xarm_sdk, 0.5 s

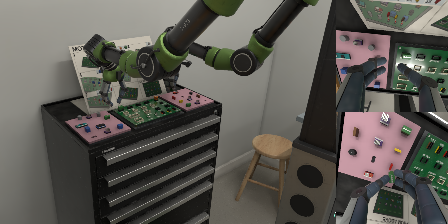R 623 -188 81, -2 5 -100, -34 94 5, 8, tips 0 -13 145, 12 13 146, -12 12 146. L 668 115 78, -1 4 -100, -13 -99 -4, 24, tips 0 21 145, 12 -20 146, -12 -20 146. Base. Camera -286 844 593, 61 -67 -43, -73 -68 3
right.set_servo_cartesian([622.8, -188.4, 80.7, 176.9, -0.2, -159.9])
right.set_gripper_position(56)
right.move_thumb(0.0, -12.8, 144.8)
right.move_index(11.5, 12.7, 146.2)
right.move_middle(-11.5, 12.4, 146.2)
left.set_servo_cartesian([668.3, 114.6, 78.2, -178.0, 0.8, -7.4])
left.set_gripper_position(160)
left.move_thumb(0.0, 21.1, 144.8)
left.move_index(11.5, -19.6, 145.8)
left.move_middle(-11.5, -20.0, 146.2)
base.move(0.0, 0.0, 0.0)

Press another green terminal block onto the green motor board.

right.set_servo_cartesian([652.6, -83.5, 79.4, 177.0, 0.0, -109.8])
right.set_gripper_position(0)
right.move_thumb(0.0, -3.8, 141.3)
right.move_index(11.5, 5.2, 143.5)
right.move_middle(-11.5, 5.1, 143.5)
left.set_servo_cartesian([660.4, 160.1, 57.4, -178.5, 0.0, -7.8])
left.set_gripper_position(186)
left.move_thumb(0.0, 22.7, 145.1)
left.move_index(11.5, -21.7, 146.6)
left.move_middle(-11.5, -22.2, 146.9)
base.move(0.1, -0.1, 0.0)
